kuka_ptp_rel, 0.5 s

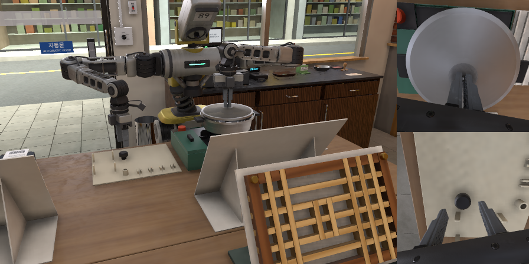R joints 77 96 -88 133 -96 81 -67, 277 -362 76, 0 0 -100, 97 26 0, 54. L joints 99 27 -82 118 102 -97 82, 329 54 201, 0 0 -100, 18 98 0, 5. Torso joints 381. Base. Camera 1477 -443 564, -89 29 -36, 31 95 -1

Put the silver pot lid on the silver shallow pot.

L: PTP_REL {A1 -0.37, A2 -0.19, A3 -0.34, A4 -0.23, A5 -0.57, A6 0.26, A7 -0.14}
L: GRIP(0.0)
